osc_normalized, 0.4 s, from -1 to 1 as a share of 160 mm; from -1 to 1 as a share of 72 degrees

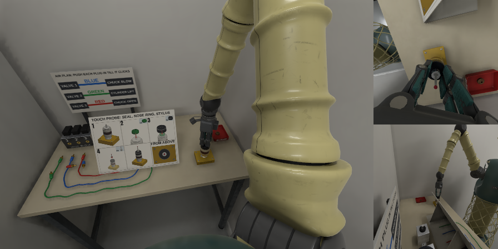R 499 -497 148, 0 1 -100, 52 -85 -1, 29. Base. Head -40 40. Camera 116 -55 738, 59 -49 -64, -64 -77 0

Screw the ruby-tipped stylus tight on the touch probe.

[0.001, -0.004, 0.003, -0.002, -0.004, 0.407, 0.97, 0.000, 0.000, 0.000, 0.000, 0.000]
